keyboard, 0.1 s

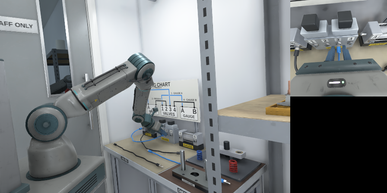R 85 326 1090, 61 66 44, 60 -2 -80, 24. Base. Camera 389, -1 8 100, 100 8 0

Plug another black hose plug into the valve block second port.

> a1 r5 s3
